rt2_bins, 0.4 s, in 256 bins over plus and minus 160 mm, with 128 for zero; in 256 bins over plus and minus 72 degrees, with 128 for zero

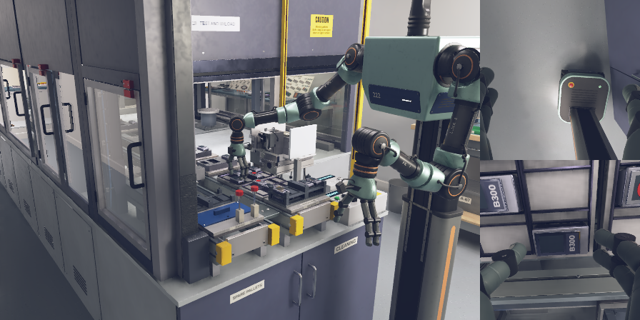R 421 -604 202, 0 0 -100, -26 97 0, 69, tips 0 -44 145, 12 43 147, -12 43 146. L 427 230 310, 13 1 -99, 2 -100 0, 126, tips 0 75 145, 12 -74 147, -12 -74 147. Base. Camera 1092 1034 798, -37 -88 -29, -92 39 0

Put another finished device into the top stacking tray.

0 128 129 127 128 128 128 114 128 128 128 128 128 128 128 128 128 128 128 128 128 128 128 0 128 128 128 128 128 128 128 128 128 128 128 128
